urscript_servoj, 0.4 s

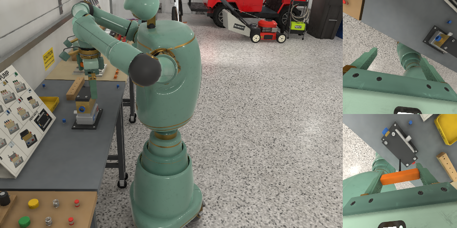R joints 122 13 -89 107 -102 109 12, 364 5 1097, 0 -1 -100, 73 -68 0, 79. L joints 141 65 -104 128 -103 122 -156, 350 271 1122, 0 0 -100, 5 -100 0, 110. Torso joints 296. Base. Camera 331 1276 1567, -24 -84 -49, -97 25 4
servoj([2.1295, 0.2237, -1.5501, 1.8744, -1.7722, 1.9045, 0.2146]) # right
rq_move(71) # right
servoj([2.4541, 1.1324, -1.8125, 2.2361, -1.8047, 2.1228, -2.7154]) # left
rq_move(0) # left
set_torso([0.296])
set_base([0.000, 0.000, 0.0000])

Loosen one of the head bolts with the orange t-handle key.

servoj([2.1119, 0.1182, -1.5466, 1.7504, -1.7935, 1.9090, 0.4590]) # right
rq_move(94) # right
servoj([2.4536, 1.1320, -1.8120, 2.2361, -1.8039, 2.1219, -2.7145]) # left
set_base([0.000, 0.000, -0.0004])
